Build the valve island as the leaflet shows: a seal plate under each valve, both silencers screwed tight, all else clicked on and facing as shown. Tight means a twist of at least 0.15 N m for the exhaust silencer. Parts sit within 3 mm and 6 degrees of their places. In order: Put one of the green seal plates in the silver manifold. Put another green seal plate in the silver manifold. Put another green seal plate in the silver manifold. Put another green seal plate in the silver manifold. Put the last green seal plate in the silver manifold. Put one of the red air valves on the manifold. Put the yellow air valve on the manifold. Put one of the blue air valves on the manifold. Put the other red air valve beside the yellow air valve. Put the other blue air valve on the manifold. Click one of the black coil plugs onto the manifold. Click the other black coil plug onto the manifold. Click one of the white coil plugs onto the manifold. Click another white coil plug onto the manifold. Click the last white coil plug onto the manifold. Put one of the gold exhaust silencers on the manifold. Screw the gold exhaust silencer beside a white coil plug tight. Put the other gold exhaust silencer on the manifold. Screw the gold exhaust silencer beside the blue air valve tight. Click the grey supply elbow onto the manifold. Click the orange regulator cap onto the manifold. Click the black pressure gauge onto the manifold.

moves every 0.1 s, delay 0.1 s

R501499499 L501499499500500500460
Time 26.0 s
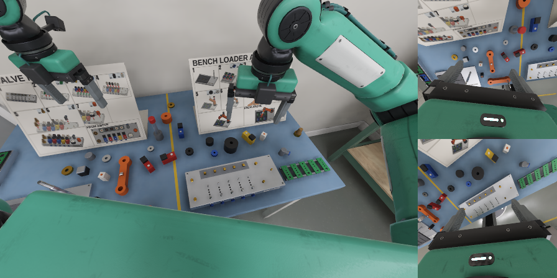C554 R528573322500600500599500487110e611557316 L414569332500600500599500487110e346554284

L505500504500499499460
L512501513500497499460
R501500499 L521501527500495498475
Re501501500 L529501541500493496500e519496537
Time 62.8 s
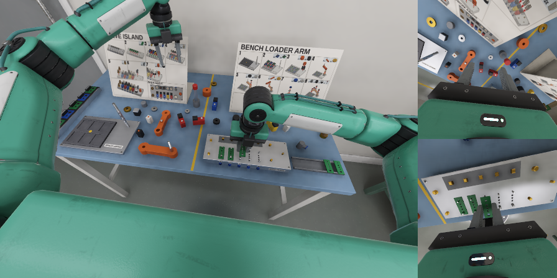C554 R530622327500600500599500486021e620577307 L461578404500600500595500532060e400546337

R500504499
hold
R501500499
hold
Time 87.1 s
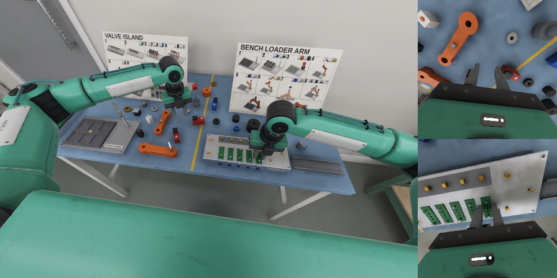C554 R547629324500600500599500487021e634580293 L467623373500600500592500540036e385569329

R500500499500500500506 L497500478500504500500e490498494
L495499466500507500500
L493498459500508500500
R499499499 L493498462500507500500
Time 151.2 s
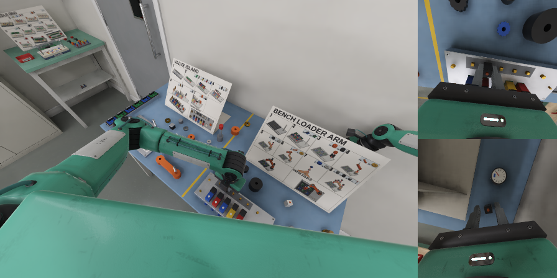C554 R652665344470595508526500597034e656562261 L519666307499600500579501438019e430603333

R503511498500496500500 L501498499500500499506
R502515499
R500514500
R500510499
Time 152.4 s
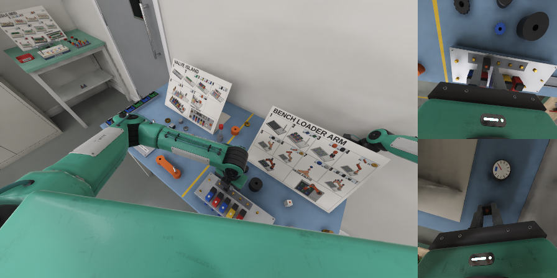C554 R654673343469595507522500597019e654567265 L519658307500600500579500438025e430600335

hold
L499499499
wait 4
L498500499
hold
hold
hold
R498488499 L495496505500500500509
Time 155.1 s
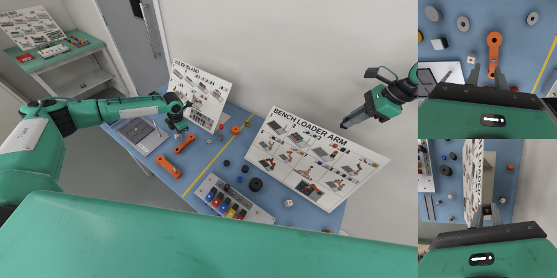C554 R615600342476596512545500589019e659543247 L459660378500600499564499423034e384579326

R447517474501504502500 L487515512
R447525474501504502500 L494515505
R448529474501503502500 L499510501
R448529475501502502500e496500518 L500505499
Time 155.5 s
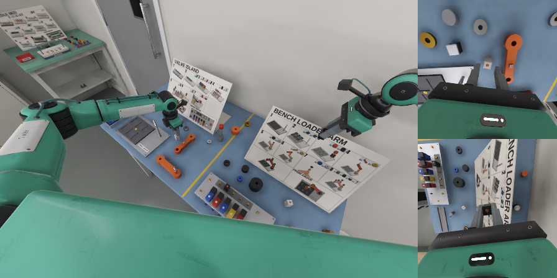C554 R593608332475596515550499586019e659544248 L454665383500600499563499422034e385582326

R448529475500502501500e494498526
R448530476500503501500e491499533
R449532478501503501500
R450533479500503501500
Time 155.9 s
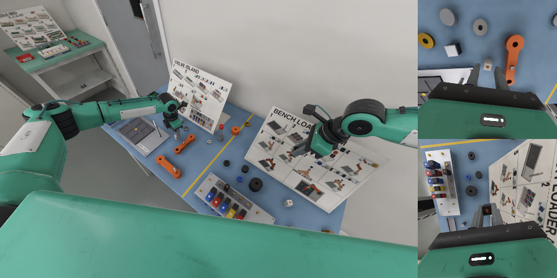C554 R571620322475595517554500584019e656543261 L454666383500600500563500422034e385582326

R450534478500503501500
R450534477500503500500
R450535477500502500500
R451536479500502501500
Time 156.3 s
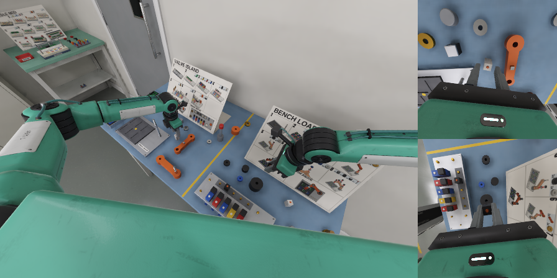C554 R550635313476595518557500582019e645551284 L454666383500600500563500422034e385582326

R452538480500503501500
R457537482501503500500e461543541
R464536483501502500500e465543529
R476531488e475534516
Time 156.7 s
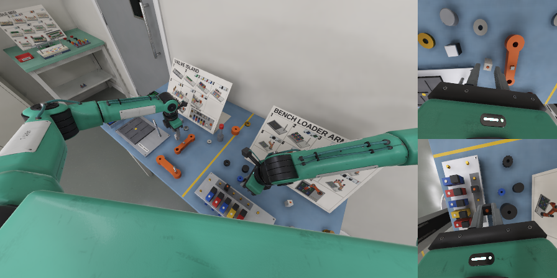C554 R531652305476595519560500580019e629570301 L454666382500600500563500422034e386582326

R487524493500501500500e486524507
R495515497e493512503 L501498499
R498509498
R500504499
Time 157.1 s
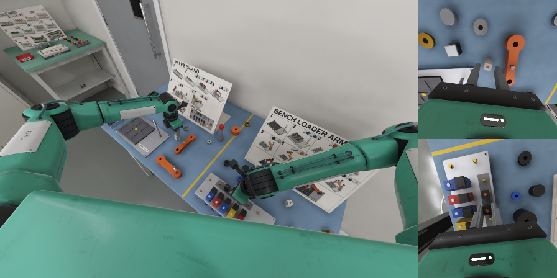C554 R525661302476595519561500579019e625578303 L454666382500600500563500422034e386582326

hold
hold
R500499499
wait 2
R501500499 L501499499
hold
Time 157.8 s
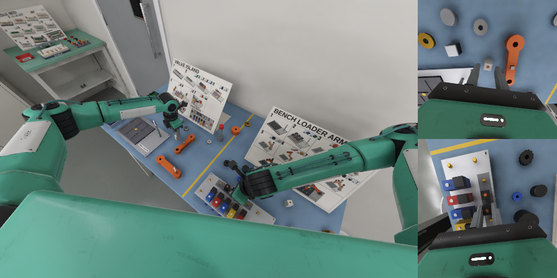C554 R525662302476595519561500579019e625578303 L454666383500600500563500422034e386582326

R501500499
hold
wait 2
R501500499
hold
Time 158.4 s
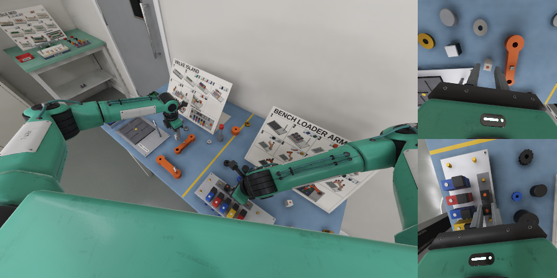C554 R525662302476595519561500579019e625578303 L454666383500600500563500422034e386582326

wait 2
R500500498
R501501498
R501502498500501501500
R501504498
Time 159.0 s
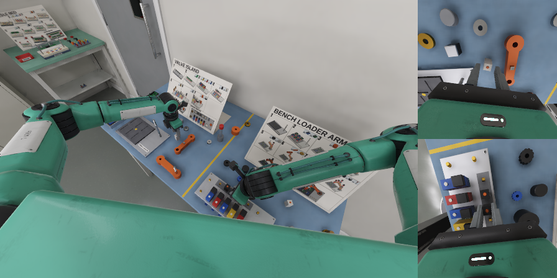C554 R526663302476595519561500579019e625579302 L454666383500600500563500422034e386582326

R501505498
R501505498
R501506498
R501508498
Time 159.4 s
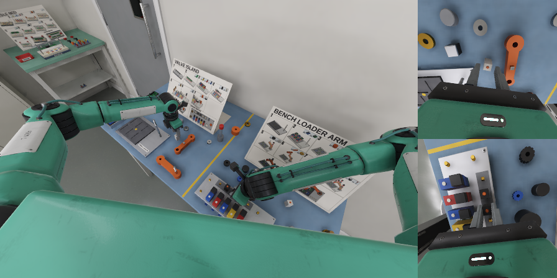C554 R526665302475595520562500579019e626580301 L454666383500600500563500422034e386582326

R501509498 L501499499
R501509498
R500499499500500500500
R501499499
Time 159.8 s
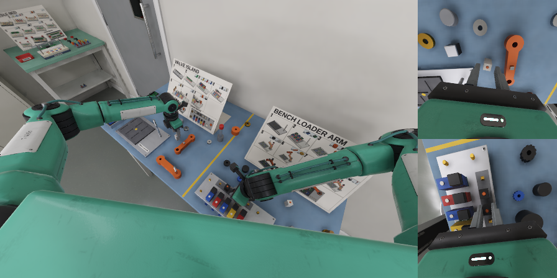C554 R526666302475595520562500579019e626581301 L454666383500600500563500422034e386582326

L500499499
hold
hold
hold
R501499498500500499500
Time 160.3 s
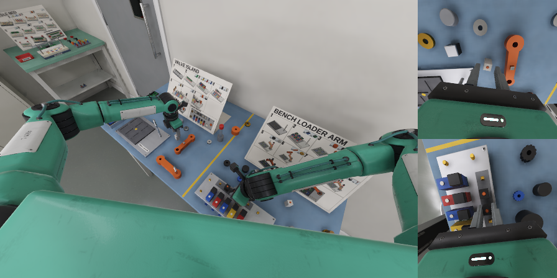C554 R526666302475595520562500579019e626581301 L454666382500600500563500422034e386582326

R501498498
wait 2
R501499499
R501499499500500500500
hold
